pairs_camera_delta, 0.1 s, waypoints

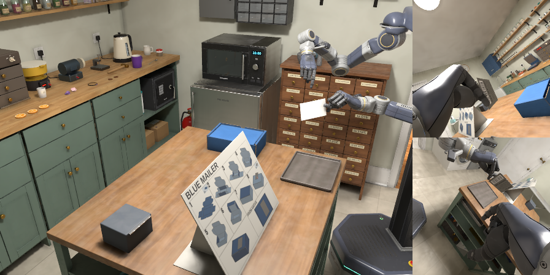R 518 -272 1786, 1 91 41, -6 41 -91, 51, tips 15 1 125, 15 92 125, 6 44 74, -10 41 66, -22 39 60. L 511 -126 1527, -85 51 13, 51 74 44, 0, tips 12 -61 114, 22 -24 111, 6 -48 64, -10 -43 56, -22 -42 51. Base. Camera 1685, -2 -89 -45

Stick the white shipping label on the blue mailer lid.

R: position x=+0 y=+0 z=+0 rotation rx=-0.3 ry=+0.5 rz=-0.2 grip=-1 thumb thumb_x=+0 thumb_y=+1 thumb_z=+0 index index_x=+0 index_y=+0 index_z=+0 middle middle_x=+0 middle_y=+0 middle_z=+0 ring ring_x=+0 ring_y=+0 ring_z=-1 little little_x=+0 little_y=+0 little_z=+0 | L: position x=+0 y=+0 z=+0 rotation rx=+0.0 ry=+0.2 rz=-0.5 thumb thumb_x=+7 thumb_y=-15 thumb_z=-10 index index_x=+2 index_y=+7 index_z=-6 middle middle_x=+0 middle_y=+4 middle_z=-1 ring ring_x=+0 ring_y=+1 ring_z=+0 little little_x=+1 little_y=+1 little_z=+1 | base forward=+83 left=-141 turn_left=+13.9
